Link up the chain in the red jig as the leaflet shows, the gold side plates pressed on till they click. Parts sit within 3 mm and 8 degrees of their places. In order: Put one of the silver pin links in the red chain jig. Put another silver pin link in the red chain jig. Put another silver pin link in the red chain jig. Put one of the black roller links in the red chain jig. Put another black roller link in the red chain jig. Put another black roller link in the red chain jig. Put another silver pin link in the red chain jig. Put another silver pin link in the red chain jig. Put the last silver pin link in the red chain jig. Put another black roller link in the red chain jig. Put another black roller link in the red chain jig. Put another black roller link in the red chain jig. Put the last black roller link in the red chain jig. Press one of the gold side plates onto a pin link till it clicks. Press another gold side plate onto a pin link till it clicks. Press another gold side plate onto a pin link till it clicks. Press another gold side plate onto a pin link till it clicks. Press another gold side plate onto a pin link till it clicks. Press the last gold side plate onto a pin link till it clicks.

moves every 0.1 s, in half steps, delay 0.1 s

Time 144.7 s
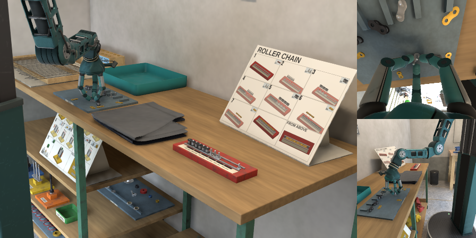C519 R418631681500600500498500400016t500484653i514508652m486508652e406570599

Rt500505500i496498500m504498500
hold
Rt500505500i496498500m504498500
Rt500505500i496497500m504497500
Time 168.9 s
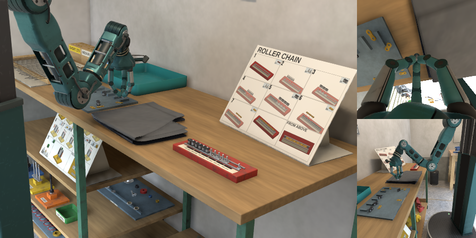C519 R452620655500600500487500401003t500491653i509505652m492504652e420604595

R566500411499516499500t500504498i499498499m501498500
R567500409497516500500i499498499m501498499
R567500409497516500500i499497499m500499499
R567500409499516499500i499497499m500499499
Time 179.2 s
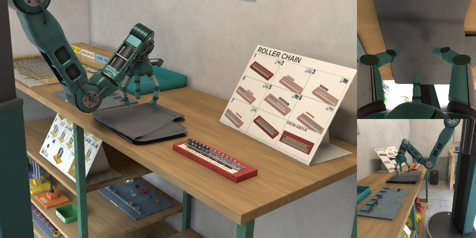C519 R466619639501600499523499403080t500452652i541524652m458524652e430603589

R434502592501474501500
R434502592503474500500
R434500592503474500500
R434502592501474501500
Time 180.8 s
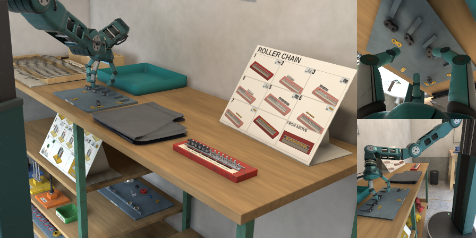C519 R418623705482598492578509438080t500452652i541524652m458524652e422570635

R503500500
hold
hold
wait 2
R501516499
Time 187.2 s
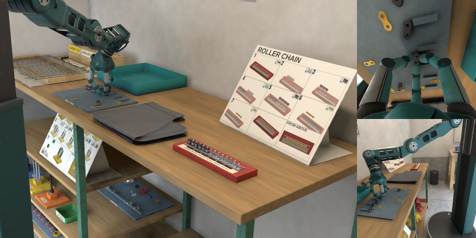C519 R424632702500600500600500497013t500486652i513508652m487507652e423563639

R500500500500502500500m502499499
R497500497500512500500
R494500494500522500500
R491500492500528500500
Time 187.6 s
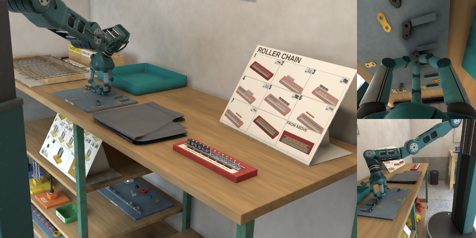C519 R424632702500600500600500492012t500486652i513507652m487507652e422565638

R490498493500528500500
R491500492500528500500
R493500493500528500500
R496500496500518500500
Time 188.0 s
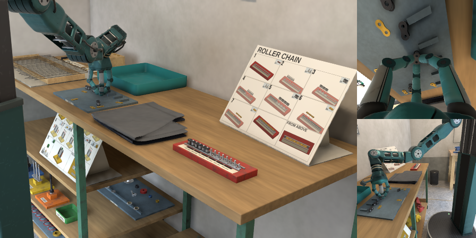C519 R422632700500600500596500472012t500486652i513507652m487507652e420575633

Rt500502499i498499499
Rt500501500i499500500m501500500
R500502500t500499500i501500500m499500500
Rt500498500i501501500m499501500
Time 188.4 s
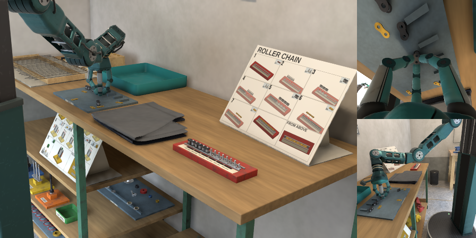C519 R422631700500600500594500466013t500486652i513507652m487507652e419578631

Rt500498500i502501500m498501500
Rt500497500i503501500m497502500
Rt500494500i505503500m495503500
hold
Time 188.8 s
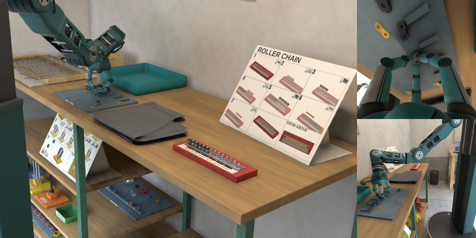C519 R422632700500600500594500467018t500483652i515509652m485509652e419578631

Rt500496500
Rt500498500m498501501
R500500500500498500500
R501500501500488500500
R503500503500476500500
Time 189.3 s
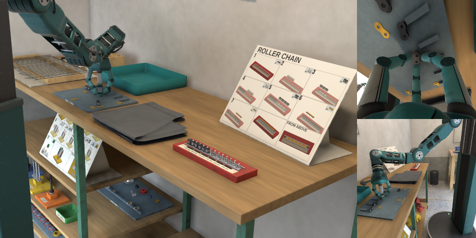C519 R422632700500600500594500467028t500478652i519511652m481511652e419578631

R503498503500470500500
R501498501500470500500
R500498503500480500500
hold
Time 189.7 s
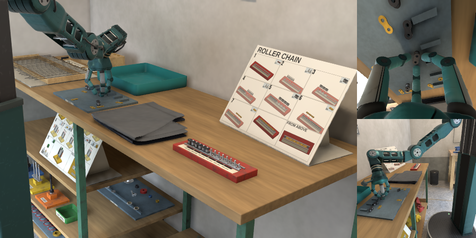C519 R422632700500600500599500485028t500478652i519511652m481511653e421572634

R500500500
hold
Rt500505500i496498500m505497500
hold
Rt500505500
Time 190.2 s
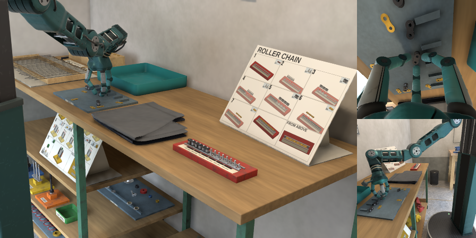C519 R422631700500600500599500489027t500479652i518511652m481511653e421571635

Rt500505500i496498500m505497500
Rt500505500i496498500m505497500
Rt500505500i496498500m505497500
Rt500503500i496498500m505497499
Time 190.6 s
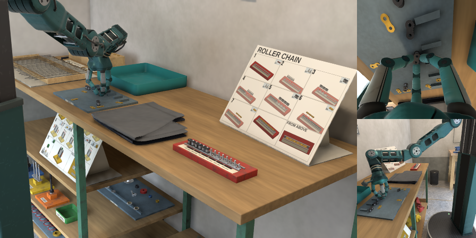C519 R422631700500600500599500489014t500485653i514508652m487507653e421571635

Rt500502499i497498499m504498498
Rt500503498i497498498m504498497
hold
hold
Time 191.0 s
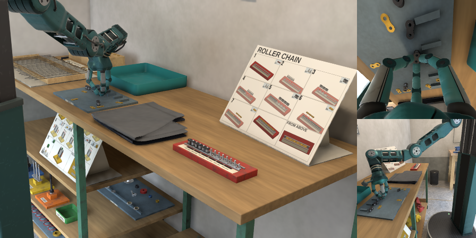C519 R422631700500600500599500489011t500486653i512507653m489506653e421571635

R499500499500514500500
R496500499500530500500
R494500497500536500500
R494500497500536500500
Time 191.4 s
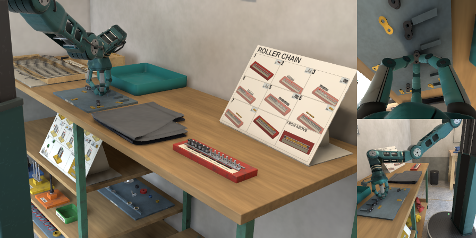C519 R422632700500600500598500479011t500486653i512507652m489506652e420574633

R494500497500536500500
R494500497500536500500
R494500497500536500500
R494500497500534500500
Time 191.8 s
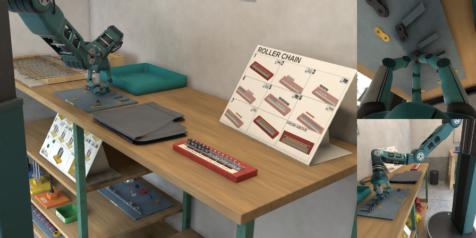C519 R421631700500600500589500454011t500486653i512507652m489506652e418581629

R497500497501520499500
Rt500502499i499498499m502498499
R500500500500502500500t500501500i500499500m501499500
Rt500499500i501500500m499500500
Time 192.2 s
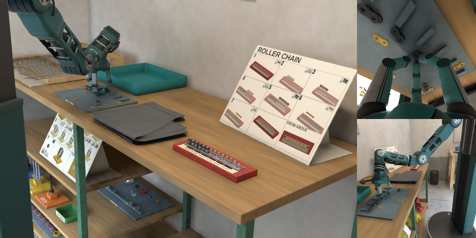C519 R420631699500600500581500441011t500486653i512507652m489506652e417584626

R500500500500500500500t500499500i501501500m499501500
Rt500498500i502501500m498501500
Rt500497500i502501500m498501500
Rt500494500i505503500m494503500
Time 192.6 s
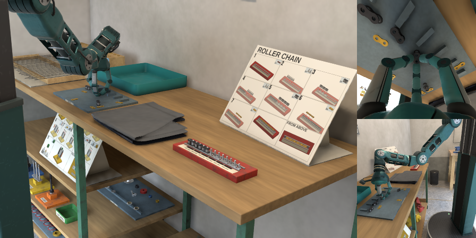C519 R420631699500600500580500440014t500484653i514508652m488507652e417584626

Rm494503500
hold
hold
R500500500500498500500
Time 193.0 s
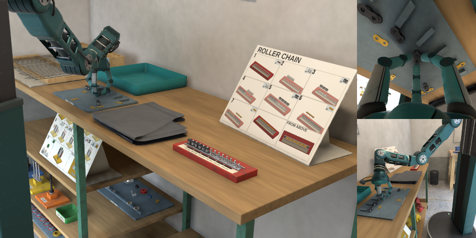C519 R420632699500600500580500441025t500479653i518510652m482510652e417584626

R501500501500488500500
R503500503500476500500
R504500504500470500500
R503500506500468500500
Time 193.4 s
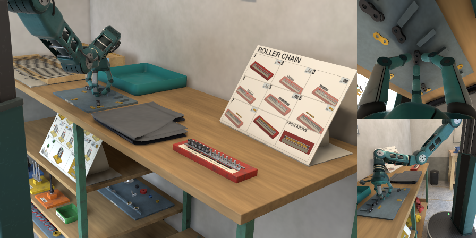C519 R420632699500600500585500448027t500479653i519511652m481511653e417583627

R503500503500468500500
R503498503500468500500
R504498504500470500500
R504500504500472500500
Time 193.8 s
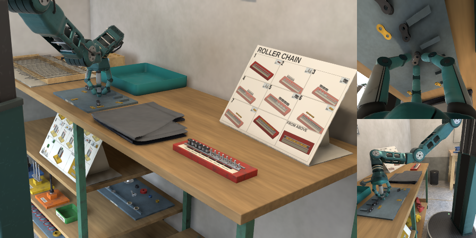C519 R421632700500600500595500469027t500479653i519511652m481511653e419577631

R503500503500482500500
hold
hold
hold
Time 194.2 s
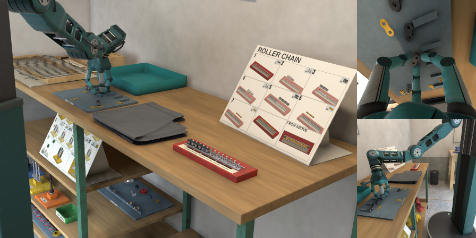C519 R422632701500600500598500482027t500479653i519511652m481511653e420573634

hold
R500500503500494500500
R500500503500488500500
hold
hold
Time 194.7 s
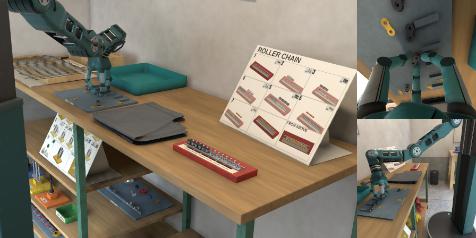C519 R422632701500600500599500487027t500479653i519511652m481511653e420571635

hold
Rt500506500i496498500m505497500
hold
Rt500506500i496498500
Rt500506500i496497500m505497500
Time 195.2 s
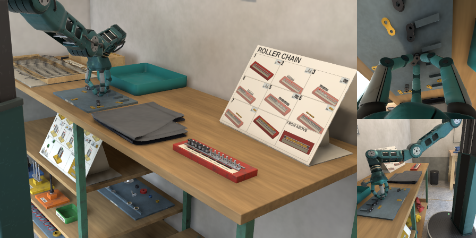C519 R422632701500600500599500487019t500483653i516509653m485509653e420571636

Rt500501500i498499500m501499500
Rt500504498i496498498m505497498
hold
hold
Rm503498498
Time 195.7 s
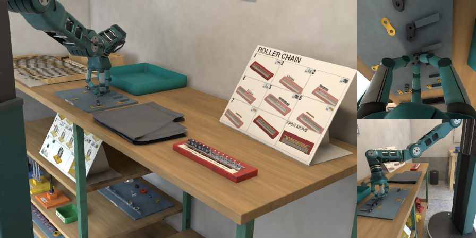C519 R422632701500600500599500487016t500484653i514508652m486508653e420571636

hold
hold
R500490500
R500480500
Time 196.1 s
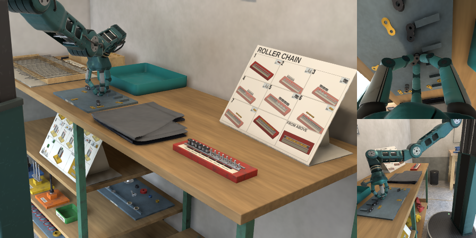C519 R422631701500600500599500487016t500484653i514508652m486508653e420571636

R501468499
R506464494
R524470478500512500500
R543482461499526501500
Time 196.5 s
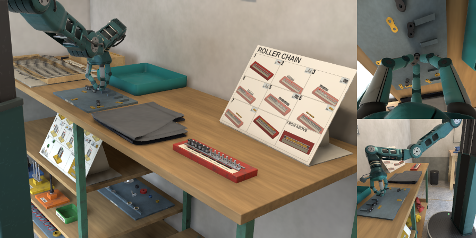C519 R422625701500600501599500486016t500484653i514508652m486508653e420571635

R564488439499536501500
R577490427500538500500
R582492420499540499500
R582492420497540500500
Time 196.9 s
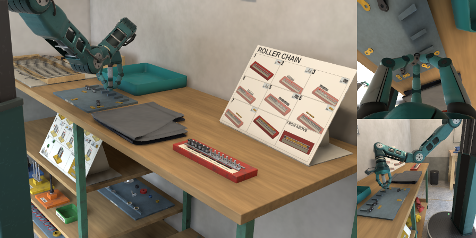C519 R436622688500600501592500462016t500484653i514508652m487508652e425582625

R582490420499540501500
R582490420500540500500
R580492419499540499500i498498499m502498498
R579498417499540499500
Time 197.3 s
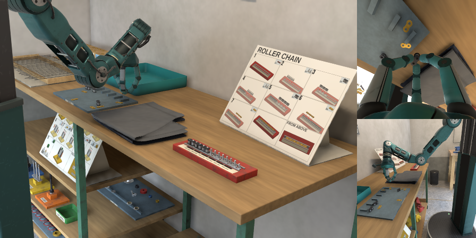C519 R453620671500600501577501437016t500484653i514508652m487508652e432590612

R576500418499540499500
R574500416499540499500
R573500415499540499500
R571500413500540500500t500504498i499498499m502497499
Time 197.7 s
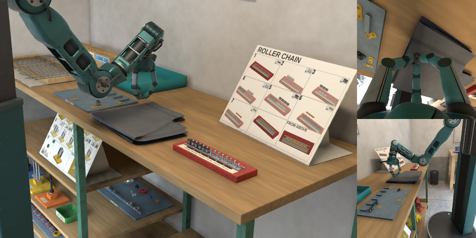C519 R469620653500600500555500417016t500484653i514508652m486508652e436595601

R569498411499540501500
R567498409497540500500
R564498409499540499500
R561498409499540499500i498498499m502498499
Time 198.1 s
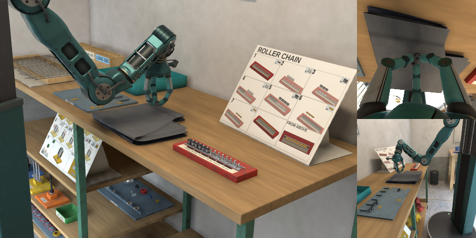C519 R484620634500600500529500404016t500484653i515508652m486508652e440597591

R561498407499540499500
R560498405500540500500
R559498404500538500500
R557500402499538499500i498498499m502498499
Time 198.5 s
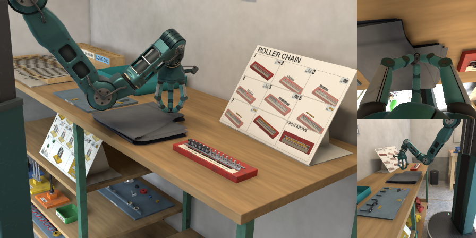C519 R497619615499600501500501400016t500484653i515508652m486508652e444598581

R554500402499540499500i498498499m502498499
R551500400499540499500i498498499m502498499
R550500398499540499500i498498499m502498499
R550500398499540499500i498498499m502498499
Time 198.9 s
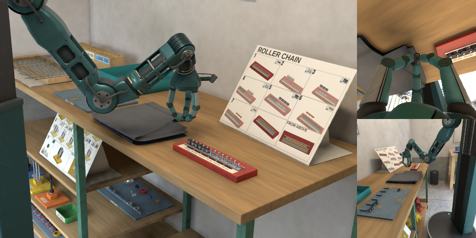C519 R508619594500600500472500404016t500484653i515508652m486508652e447597572

R548500397500540500500
R547502396500540500500
R547502396499540499500i498498499m502498499
R544504398499540499500i498498499m502498500
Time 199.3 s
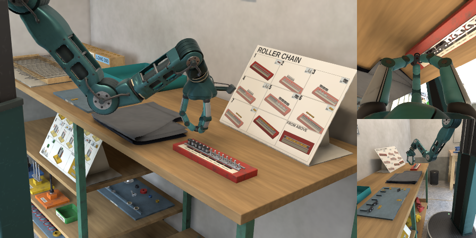C519 R518620572500600501445500416016t500484653i515508652m486508652e451594563

R537506409499536499500i498498499m502498500
R531508424499530499500i498498499m502498499
R521506449499522499500i499498499m502498499
R513504471499512499500i499498499m502498499
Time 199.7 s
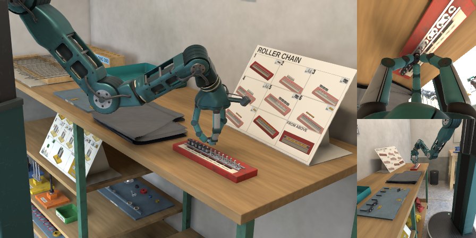C519 R526621554500600500426500432016t500484653i515508652m486508653e454591555

R505502489i499497499m502498499
Ri499497499m502498499
Ri499497499m502498499
Ri499497499m502498499
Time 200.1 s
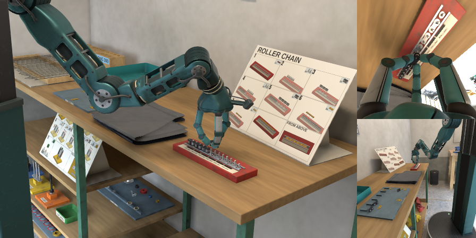C519 R527622552500600500424500435016t500484653i515508652m486508653e455590553

Ri499497499m502498499
Ri499497499m502498499
Ri499497499m502498499
Ri499498499m502498499
Ri499498500m502498499
Ri499498500m502497499
Ri499498500m502497499
R499506499i498497499m502498499
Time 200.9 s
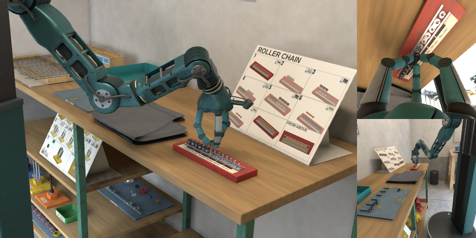C519 R527622552500600500424500435016t500484653i515509652m486508653e454591553

R499510499i498497499m502498499
R499512501i498497499m502498499
R499508501i499497499m502498499
R501506501i499497499m502498499
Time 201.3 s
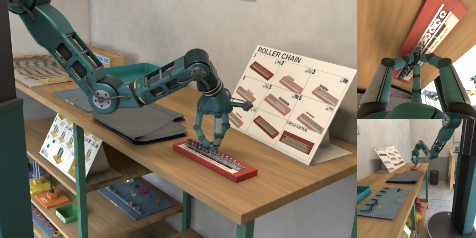C519 R527623552500600500424500435016t500484653i515508652m486508653e454591553

R501504501i499497499m502498499
R500502503i499497499m502498499
R496502502i499498499m502497499
Ri499498499m502497499
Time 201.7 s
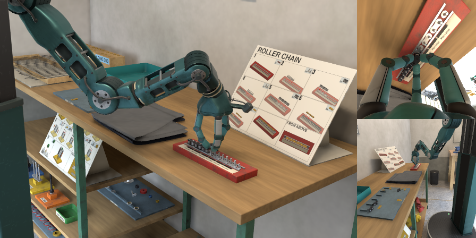C519 R527624552500600500424500435016t500484653i515508652m486508653e454591554

R497502497i499497499m502498499
R498502496i499497499m501498499
R501502496i499497499m501498499
R504500498i499497499m501498499
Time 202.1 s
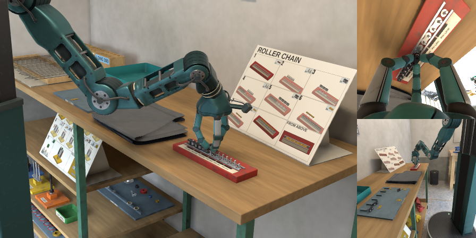C519 R527624552500600500424500435016t500484653i515508652m486508653e453592554

R504500501i499497499m502497499
Ri499498499m502497499
R499500501i499498499m502497499
Ri499498499m502497499
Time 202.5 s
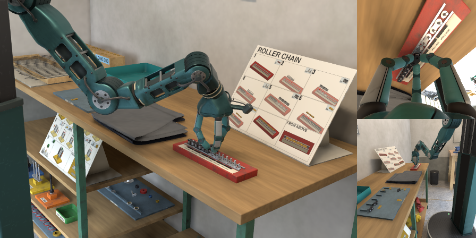C519 R527625552500600500424500435016t500484653i515508652m486508653e454591553

Ri499497499m502497499
Ri499497499m502497499
Ri499497499m502497499
Ri499497499m502497498
Ri499498499m502497498
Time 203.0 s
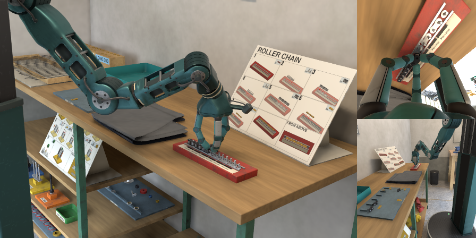C519 R527625552500600500424500435016t500484653i515508652m486508653e453591554

Ri499498499m501497498
Ri499498499m501498499
R500502500i499497499m501498499
R500510500500504500500i499498499m501497499
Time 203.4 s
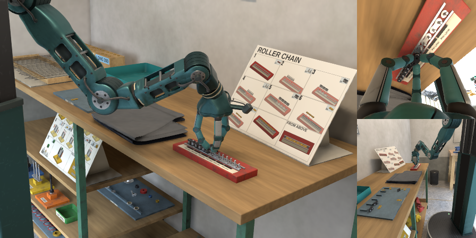C519 R527625552500600500424500435016t500484653i515509652m486508652e453591554

R500518503500506500500i499498499m502497499
R500516503i499498499m502497499
R501510501i499498499m502497499
R500506500i499497499m501497499
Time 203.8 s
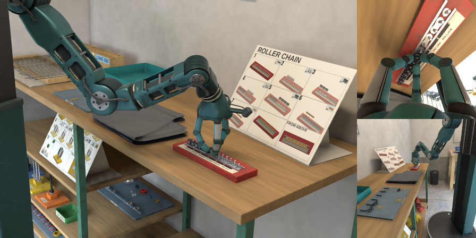C519 R527627552500600500423500437016t500484653i515509652m486508652e452592554

Ri499498500m501497499
R497500497t500504498i499498500m502497499
R496500496i499497499m502497499
Ri498497499m502497499
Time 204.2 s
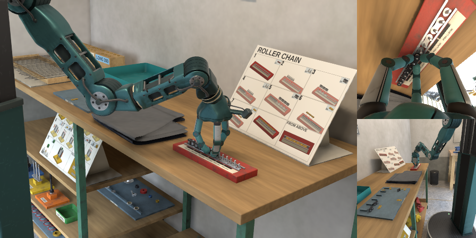C519 R527628552500600500423500437016t500484653i515509652m486508652e452593554

Ri498497499m501498499
R501500501i499498499m501498499
R503502503i499498499m501498499
Ri499498499m501497499
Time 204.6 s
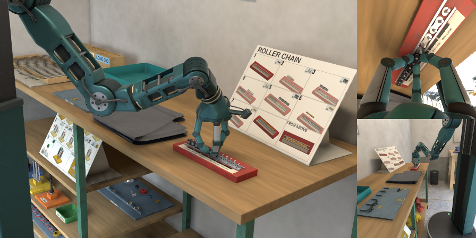C519 R527628552500600500423500437016t500484653i515508652m486508652e452593554

Rt500503499i499498500m501498500
Rt500501500i500499500m500499500
Rt500499500i501500500m499500500
Rt500499500i501501500m499501500
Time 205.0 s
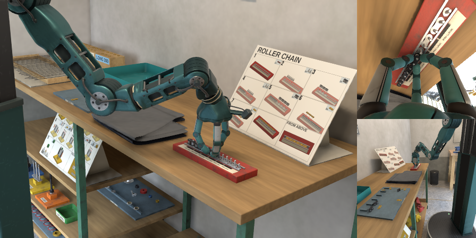C519 R527628552500600500423500437017t500484653i515509652m486508652e452593554

Rt500498500i502501500m498501500
Rt500497500i502501500m497502500
Rt500497500i503502500m496502500
Ri501501500
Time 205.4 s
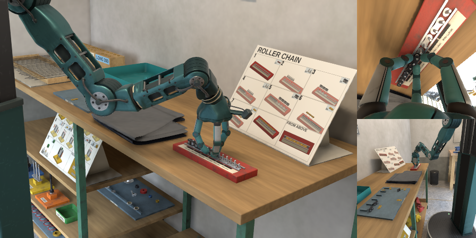C519 R527628552500600500423500437021t500482653i517510652m485509652e452593554

Rm497502500
hold
R500496500m499500500
R500484500
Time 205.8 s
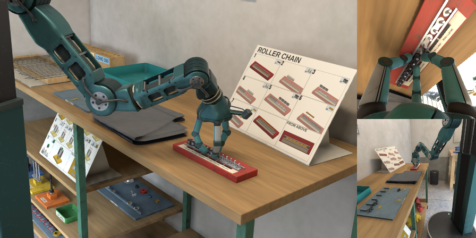C519 R527628552500600500423500437026t500480653i518510652m481511652e452593554

R500470500t500499500m501499500
R500456500
R499452501
R499468501
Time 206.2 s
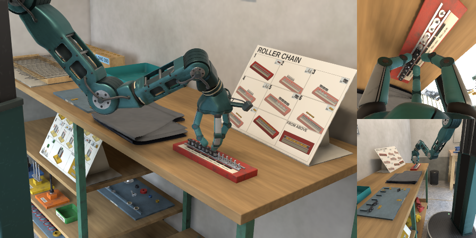C519 R527622552501600500423500437026t500479653i518510652m482511652e454591554

R500486500i501500500
R500498500
hold
hold
hold
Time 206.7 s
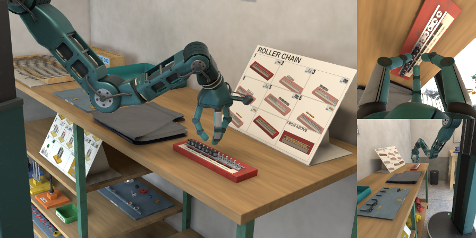C519 R527619552500600500423500437026t500479653i518511652m482510652e455590553

R484496523500490500500
R469492547500478500500
R454492572500470500500
R443494586500468503500
